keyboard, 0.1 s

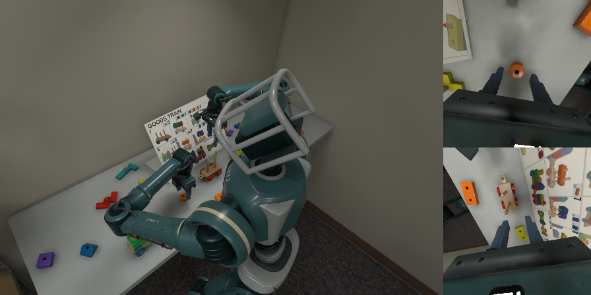R 19 728 900, 0 100 0, -69 0 72, 34. L -94 892 704, 0 100 0, 68 0 -74, 56. Base. Camera 938, 5 66 75, 100 -8 0

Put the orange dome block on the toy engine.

L> f8
